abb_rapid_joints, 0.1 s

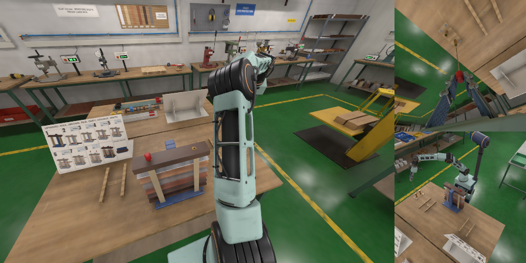R joints 12 40 -48 69 41 61 -30, 580 -415 342, 37 -21 -91, 49 87 0, 20. Torso joints 430. Base. Head -20 39. Camera 1 106 717, 73 -26 -63, -33 -94 0
MoveAbsJ [11.9,39.6,-47.7,68.5,40.6,61.4,-30.1], vmax, fine, tool0;
g_MoveTo 20.4;
Set_torso [429.9];
Set_base [0.0,0.0,0.0];
Set_head [-19.5,39.0];

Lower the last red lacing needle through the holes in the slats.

MoveAbsJ [12.8,39.1,-47.9,65.1,39.7,64.6,-28.7], vmax, fine, tool0;
g_MoveTo 12.5;
Set_base [0.0,-0.1,0.0];
